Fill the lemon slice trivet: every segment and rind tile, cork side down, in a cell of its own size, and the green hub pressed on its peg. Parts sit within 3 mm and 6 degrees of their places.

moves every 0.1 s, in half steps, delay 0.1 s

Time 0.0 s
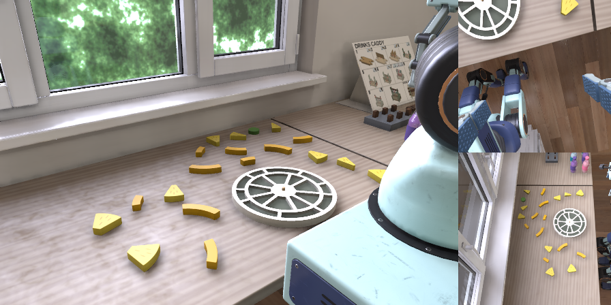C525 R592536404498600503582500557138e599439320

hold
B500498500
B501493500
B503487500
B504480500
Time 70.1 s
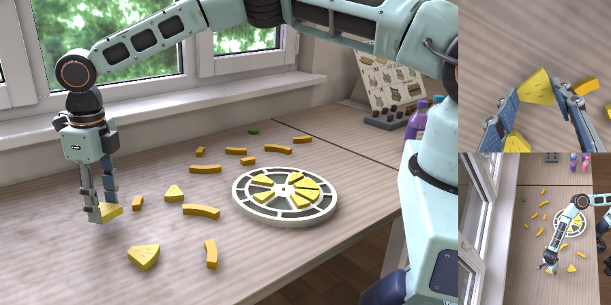C525 R435599407496600501523500597053e516501415

R571478532499496499500
R580490535499494499500
R582494535499492499500
R582496535499492499500e567466530
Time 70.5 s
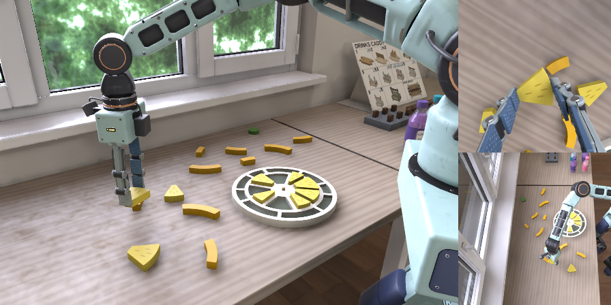C525 R450595414496600501519500598053e529492424

R584498536499492499500
R584498536499492499500
R585500538499492499500
R582498535500492500500
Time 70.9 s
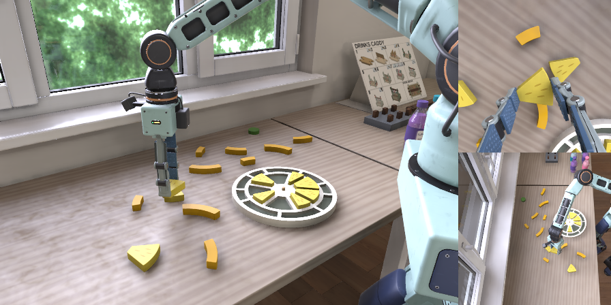C525 R469594423496600500513500599053e545485430

R584496534501492499500
R581496536500490497500
R580500538499490499500
R581502539499492499500
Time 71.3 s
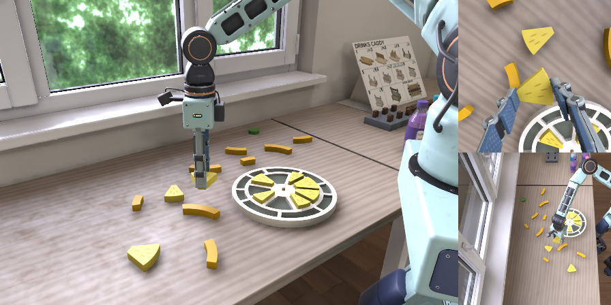C525 R487594431496600500505500600053e561480434

R581500539499492499500
R581500539500492497500
R580502538501492499500
R581502536501492499500
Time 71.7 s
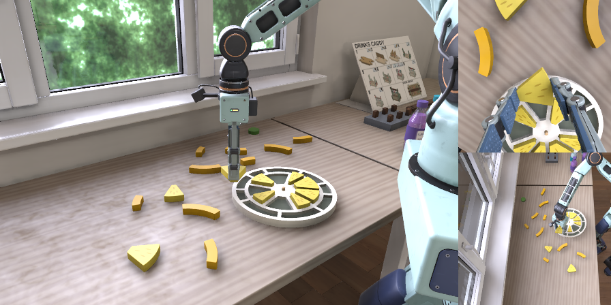C525 R505594439496600500499500600053e577477435

R582500535500494500500
R578498536499494499500
R571500535
R561506527501496499500
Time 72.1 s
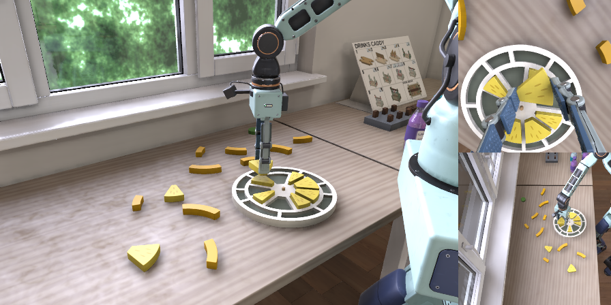C525 R522594447496600499494501600053e592476433

R550512518501496499500
R532518511
R514524506
R503524503
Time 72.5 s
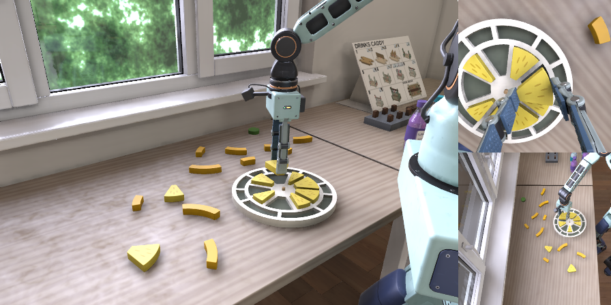C525 R532597451497600499492500600053e600476432

R500518500
R500514500
R500510500
R500506500
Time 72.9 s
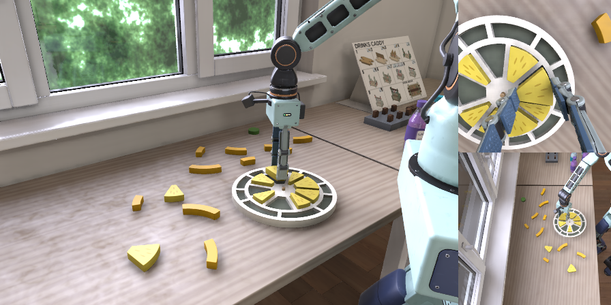C525 R532601451497600500492500600053e600479433

R500504500
R500504500
R500502500
hold
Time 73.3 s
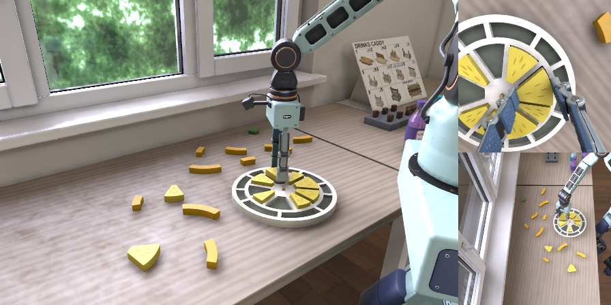C525 R532602451497600500492500600053e599480434

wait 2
R499502499
R499502499499500501500
R500502500
R500504500
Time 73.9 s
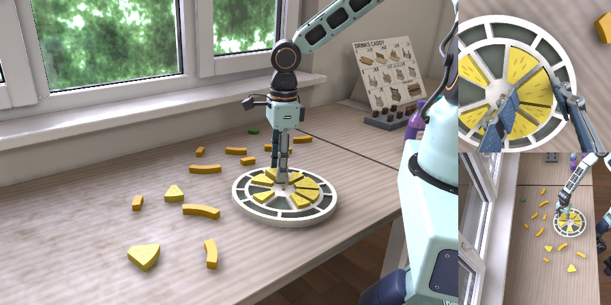C525 R532602451496600499492501600053e599480434

R500506500
R500508500
R501510499
hold
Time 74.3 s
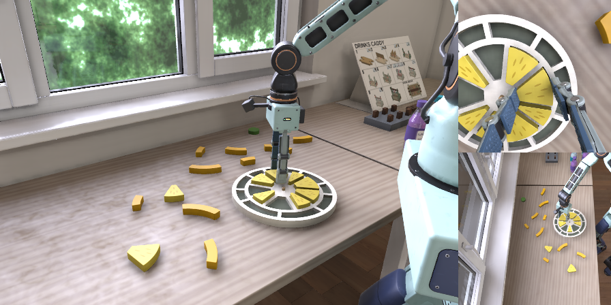C525 R532604451496600499492501600053e600481434

hold
hold
R500500500500500500514
R500500500500500500509
hold
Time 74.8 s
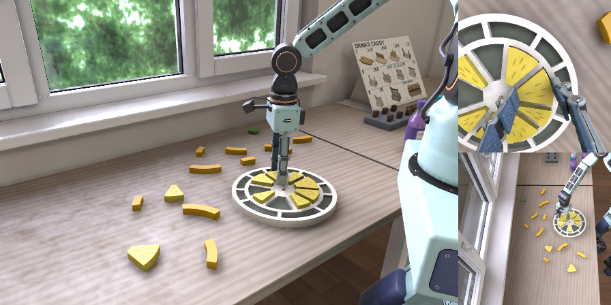C525 R532604451496600499492500600060e599481434

hold
hold
hold
R500482500
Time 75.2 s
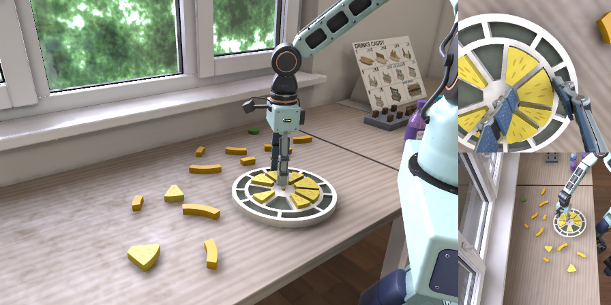C525 R532604451496600499492501600062e599481434

R497462497
R486450488501494499500
R471450475500488500500
R453466459500482500500
